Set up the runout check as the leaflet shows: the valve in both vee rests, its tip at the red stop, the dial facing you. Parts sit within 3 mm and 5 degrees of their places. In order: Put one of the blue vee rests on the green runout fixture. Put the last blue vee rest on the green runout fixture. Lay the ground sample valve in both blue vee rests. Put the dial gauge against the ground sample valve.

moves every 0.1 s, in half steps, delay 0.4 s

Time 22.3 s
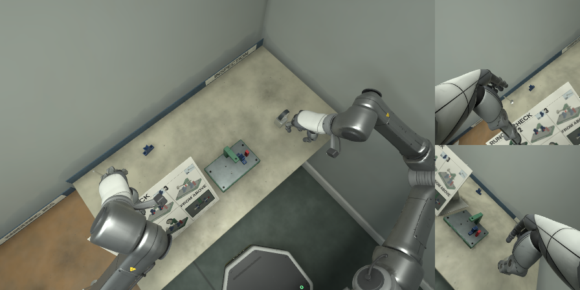C571 R568708332498600498422500563029t513519633i516582635m507547580r489543571e660691289 L441672277500600498560498420104t509510633i525388635m507387635r489387631e420668190

R501466498e496468503 L500466496e501468503
R501464498e496468505 L499464497e500468504
R500456496e494462504 L499456497e501460503
R500452496e494458504 L500452496e501456503
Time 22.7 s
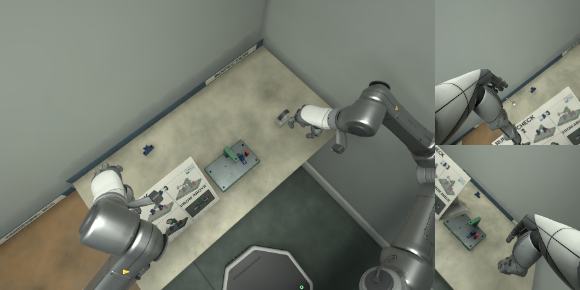C571 R568698332498600498422499563029t513519633i516582635m507547580r489543571e660682289 L441662277500600498560498420104t509510633i525388635m507387635r489387631e420659190

R500452496e496456505 L501452494e501456503
R500456496e496460505 L500458496e501460503
R500460496e494466504 L499462497e501464503
R499456497e494462504 L499458497e501460503
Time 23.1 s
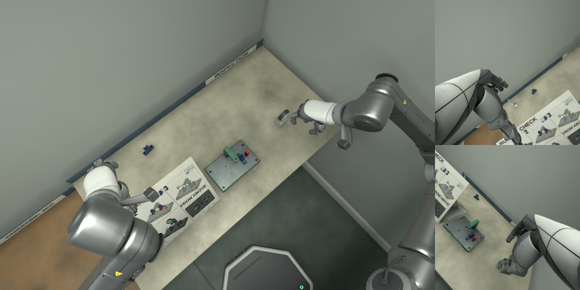C571 R568689332498600498422499563029t513519633i516582635m507547580r489543571e660674289 L441653277500600498560498420104t509510633i525388635m507387635r489387631e420651190

R499454497e494456504 L500452496e501456503
R500450496e496454505 L498450495e501454503
R501452494e496458505 L500452496e501458503
R500456496e494462504 L500458496e501462503
